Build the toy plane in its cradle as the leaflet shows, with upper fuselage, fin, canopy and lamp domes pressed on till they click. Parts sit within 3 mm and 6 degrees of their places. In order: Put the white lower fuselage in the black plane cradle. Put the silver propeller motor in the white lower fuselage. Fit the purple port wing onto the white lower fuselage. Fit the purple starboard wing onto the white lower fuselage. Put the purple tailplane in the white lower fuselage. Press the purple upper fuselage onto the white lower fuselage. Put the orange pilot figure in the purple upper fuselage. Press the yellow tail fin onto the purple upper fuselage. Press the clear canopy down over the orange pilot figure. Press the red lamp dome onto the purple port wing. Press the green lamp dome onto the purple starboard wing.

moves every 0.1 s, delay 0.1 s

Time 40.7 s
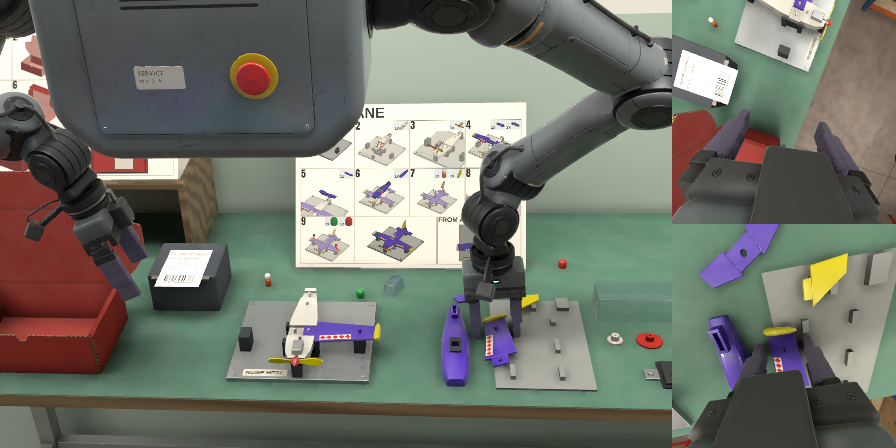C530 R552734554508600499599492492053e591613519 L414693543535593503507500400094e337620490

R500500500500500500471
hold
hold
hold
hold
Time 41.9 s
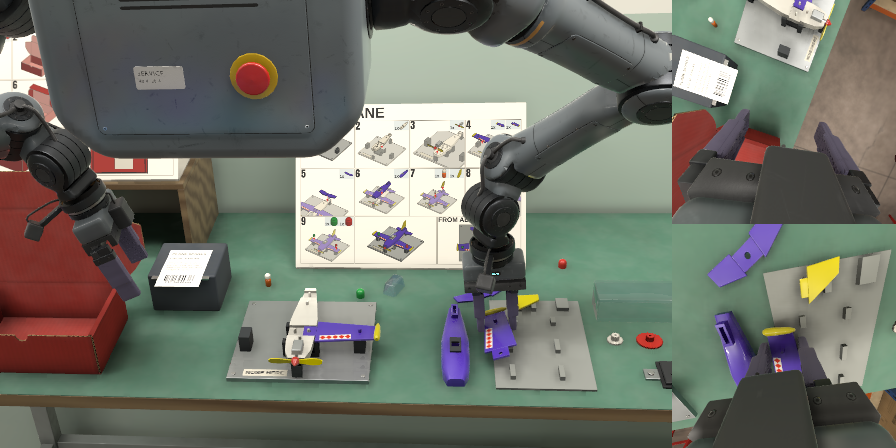C530 R552729554508600500599492493040e593610518 L414693543535593503507500400094e337620490

R468483501500485503500
R455484501500481504500
R447487500499478504500e485509521
R443489499498476504500e480511527
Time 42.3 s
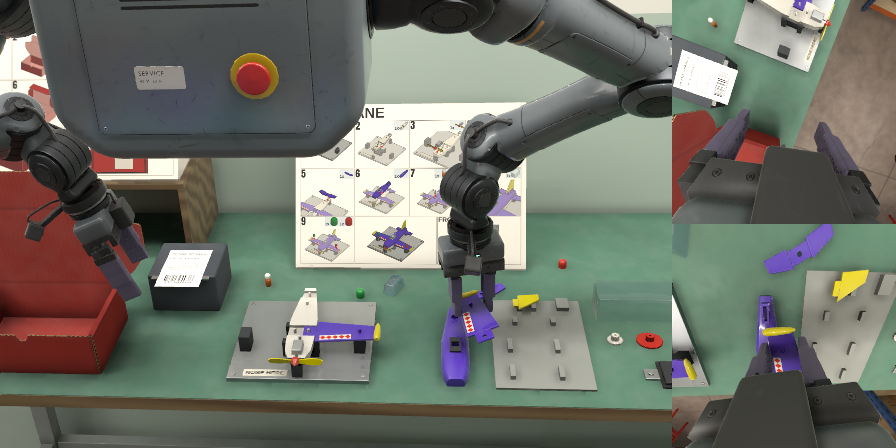C530 R539721554503600501599497515040e592610521 L414693543535593503507500400094e337620490

R441490501498476505500e475513528
R441492500498476505500e470514529
R441494499497476504500
R441495500497476504500
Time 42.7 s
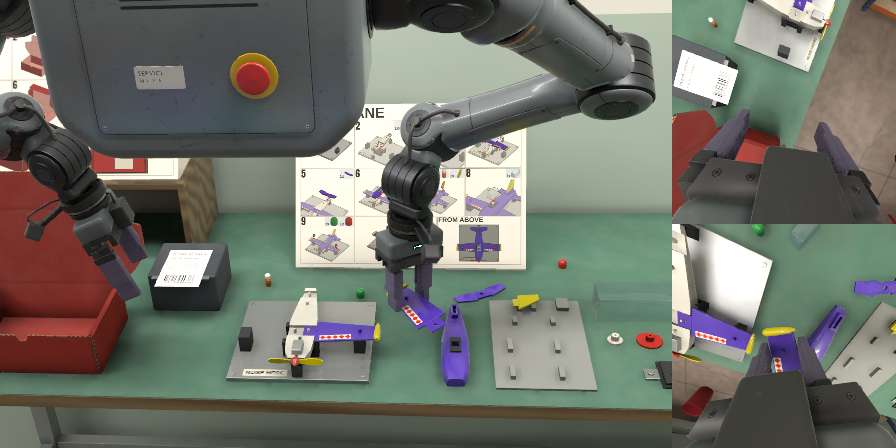C530 R513717553496600498586504550040e581616533 L414693543535593503507500400094e337620490

R441496500497476504500
R441498499496476504500
R441499499496475503500e446507529
R441500500496475503500e442504527
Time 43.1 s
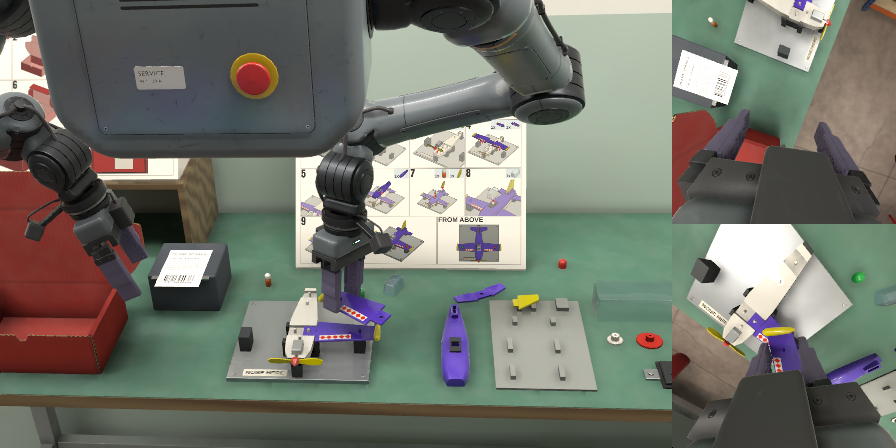C530 R487715552492599490561512578040e561622545 L414693543535594503507500400094e337620490

R442501500496476503500e439503521
R444503499496477502500e436501516
R452508499496479501500e440499509
R463512499497483501500e450499503
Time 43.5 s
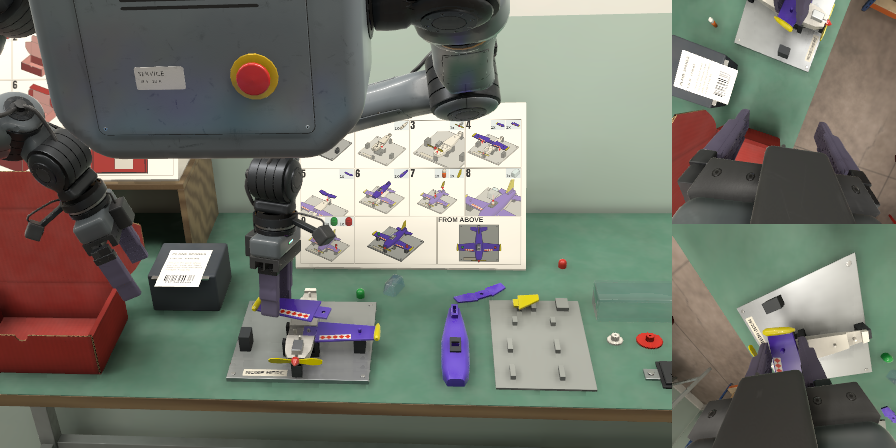C530 R461716551494598481527520594040e533623554 L414693543535594503507500400094e337620490

R480512499498491501500
R495510500
R501507500
R501504500
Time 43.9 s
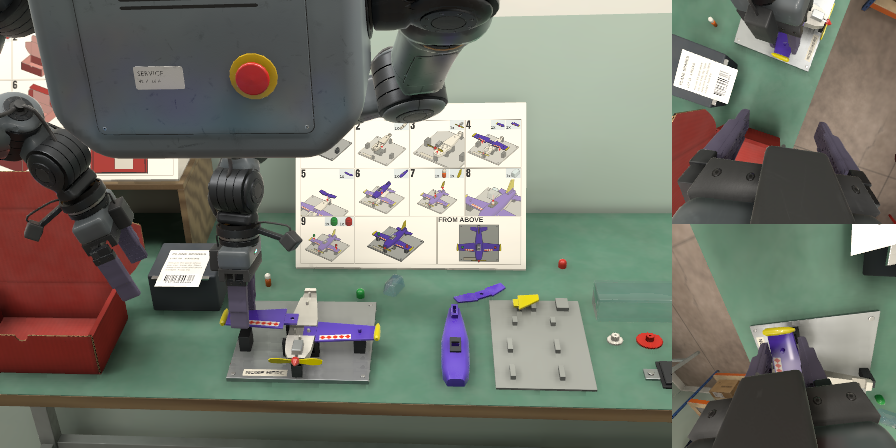C530 R450721551497597477511523597040e518623554 L414693543535593503507500400094e337620490

hold
R500500500
hold
hold
R500500500500499500500
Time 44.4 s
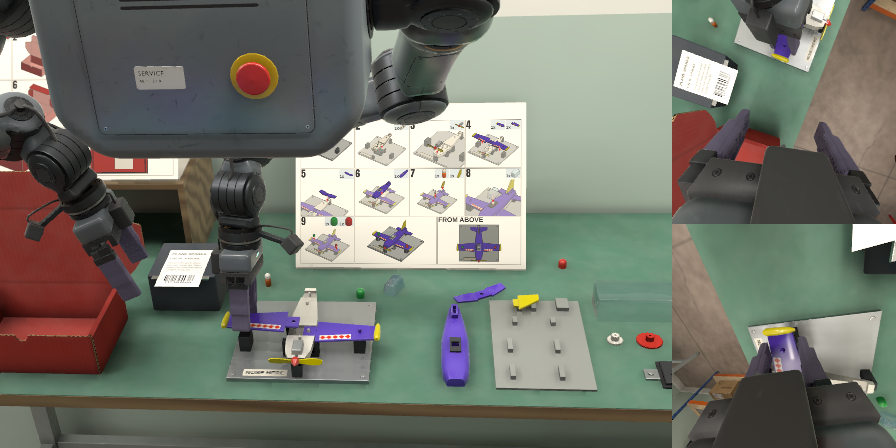C530 R451722551497597477512523597040e518624554 L414693543535593503507500400094e337620490

R501501500500499499500
R501502500
R500503500
R500503500
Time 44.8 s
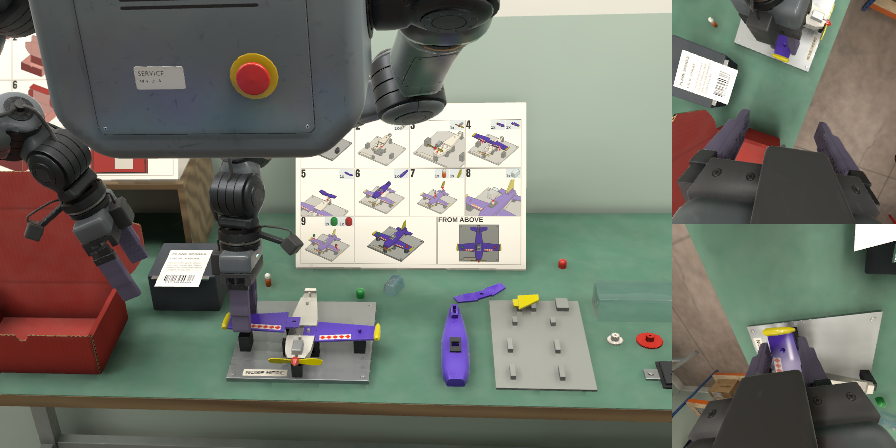C530 R451723551498597477511523597040e518624554 L414693543535593503507500400094e337620490

R500504500
R500504500
R500504500
R500505500
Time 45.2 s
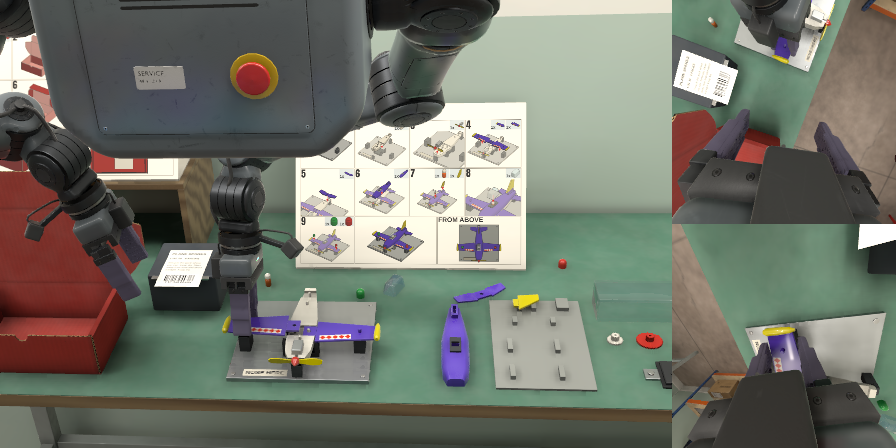C530 R451724551498597477511523597040e517624553 L414693543535593503507500400094e337620490

R501505500
R501504500
R500504500
hold
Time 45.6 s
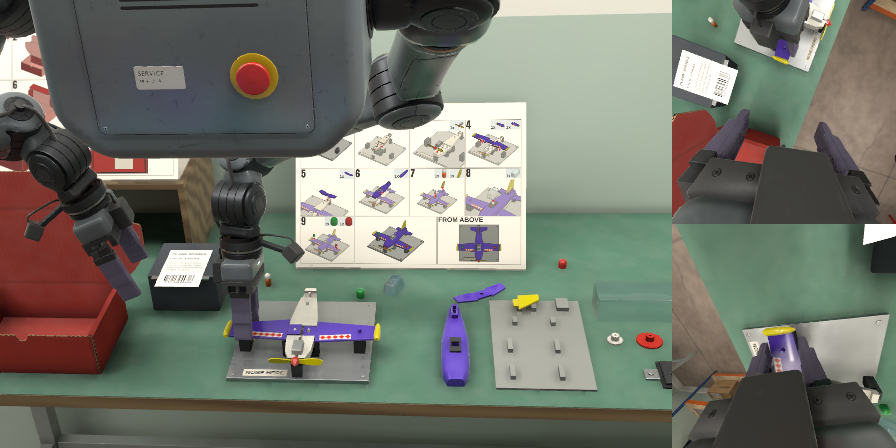C530 R451726551498597477511523597040e516625553 L414693543535593503507500400094e337620490

hold
hold
R500500501500500500515
R500500501500500500513
R500500500
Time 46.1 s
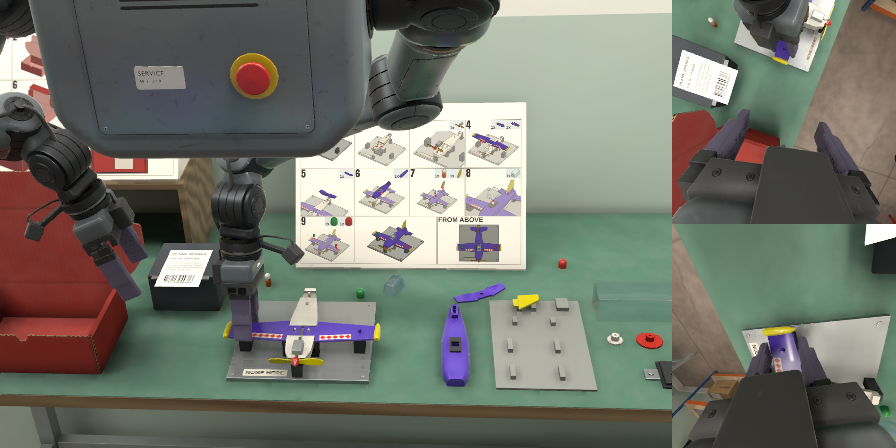C530 R451727551498597477511523597040e516625553 L414693543535593503507500400094e337620490

hold
hold
hold
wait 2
R500490503
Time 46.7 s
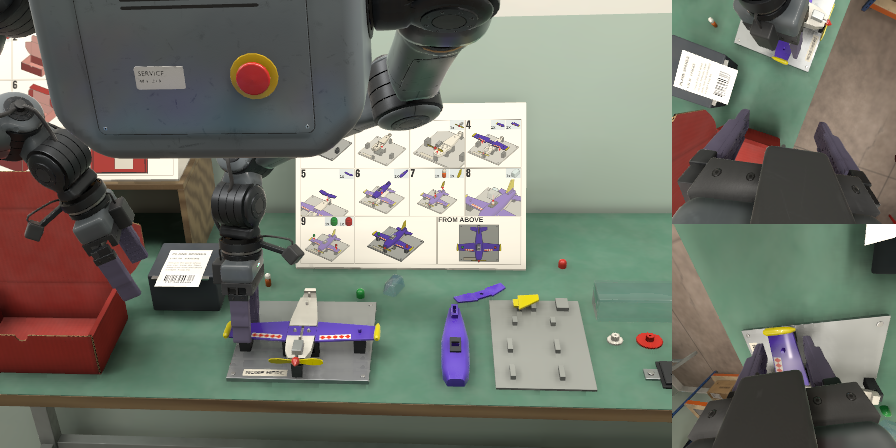C530 R451727551498597477511523597053e516625553 L414693543535593503507500400094e337620490

R502480505
R510480508501499499500
R519485509501497499487
R532489511502496500500
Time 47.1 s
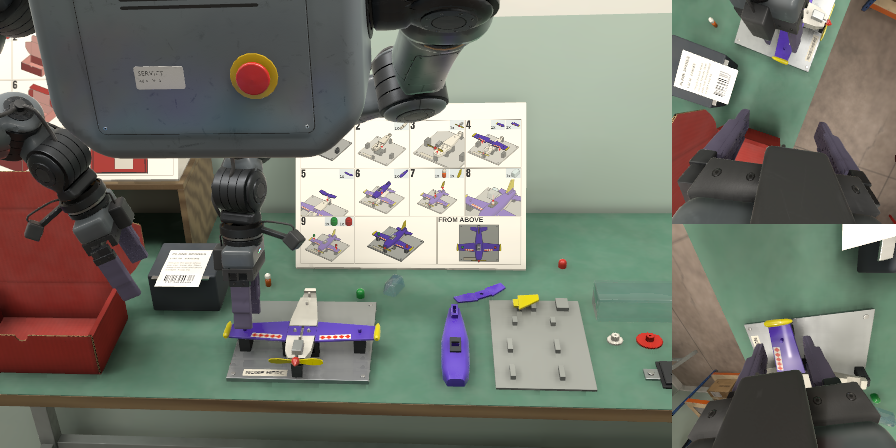C530 R453720553498597478511522597053e519623555 L414693543535593503507500400094e337620490

R545492513503495500500
R551494514503495500500
R551496515503495500500e544487501
R552498515504495500500e543486499
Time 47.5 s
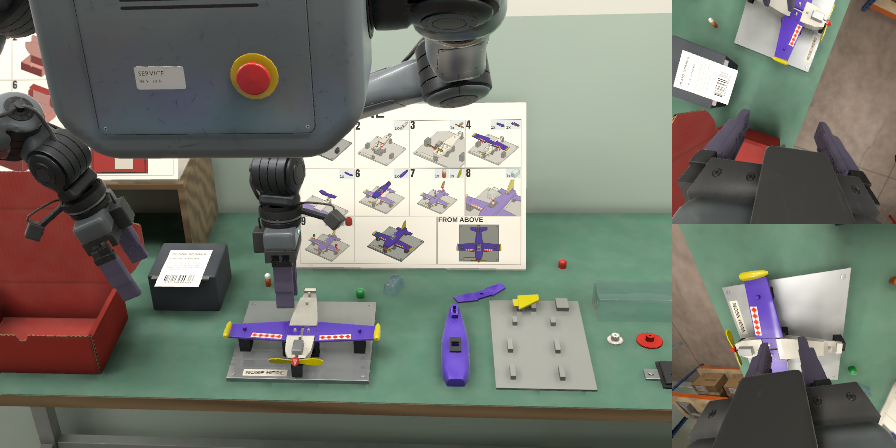C530 R471716559499598482504518598040e536619557 L414693543536593503507500400094e337620490

R552499514504495500500
R552500514503495500500
R552502514503495500500
R552503514504495500500
